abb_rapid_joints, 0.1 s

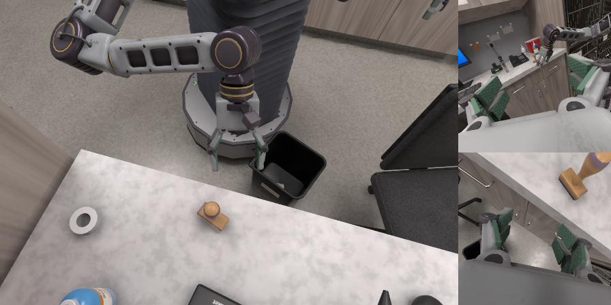R joints 31 56 -30 122 -144 97 63, 578 -348 907, 49 -25 -83, -43 -90 2, 84. L joints 7 21 7 129 -84 75 -42, 474 119 1070, 26 -96 -7, -96 -26 -3, 112. Torso joints 269. Camera 787 -483 1458, -38 21 -90, 48 88 0
T_ROB_R: MoveAbsJ [31.1,56.3,-29.6,121.8,-144.2,96.8,63.3], vmax, fine, tool0;
T_ROB_R: g_MoveTo 84.3;
T_ROB_L: MoveAbsJ [7.2,20.8,6.8,129.2,-84.0,74.7,-42.0], vmax, fine, tool0;
T_ROB_L: g_MoveTo 112.0;
Set_torso [269.0];

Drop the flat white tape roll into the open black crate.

T_ROB_R: MoveAbsJ [30.2,60.7,-25.3,121.7,-141.5,99.1,67.4], vmax, fine, tool0;
